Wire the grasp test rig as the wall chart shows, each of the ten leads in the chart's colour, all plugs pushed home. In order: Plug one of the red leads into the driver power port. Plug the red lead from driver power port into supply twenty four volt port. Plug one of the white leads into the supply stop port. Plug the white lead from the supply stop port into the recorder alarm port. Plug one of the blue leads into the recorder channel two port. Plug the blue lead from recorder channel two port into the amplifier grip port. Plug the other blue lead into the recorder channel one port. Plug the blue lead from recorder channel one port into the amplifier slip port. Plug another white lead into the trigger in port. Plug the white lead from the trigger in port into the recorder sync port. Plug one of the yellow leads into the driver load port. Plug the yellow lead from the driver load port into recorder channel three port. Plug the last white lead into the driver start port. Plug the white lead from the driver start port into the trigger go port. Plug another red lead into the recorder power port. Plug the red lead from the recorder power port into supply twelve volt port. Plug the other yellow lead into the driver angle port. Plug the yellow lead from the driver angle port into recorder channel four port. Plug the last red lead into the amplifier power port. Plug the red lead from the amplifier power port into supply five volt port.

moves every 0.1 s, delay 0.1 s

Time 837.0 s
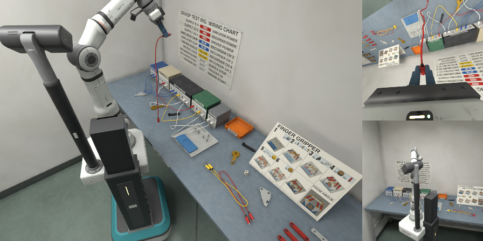C543 R484592500548588506467512593012e408587431

R479516525501495504500
R480519525501495504500
R480524525501495504500
R480533524501494504500
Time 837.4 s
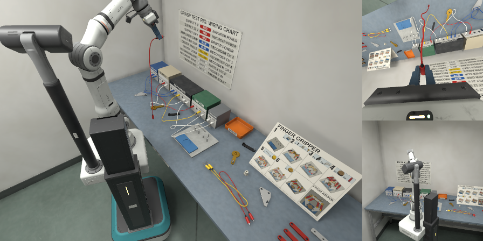C543 R475599511542590510459509591012e410587431

R481543523501492505500
R485548522502492506500
R489549522502493505500
R493541520501494504500
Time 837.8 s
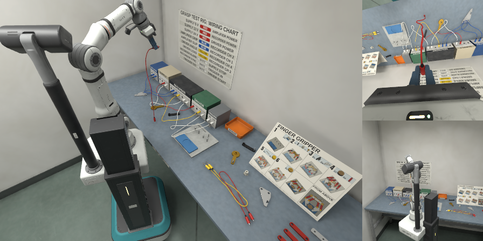C543 R468618521534593516449505586012e411587430

R495529516501495503500
R498515508501497502500
R500505502
hold
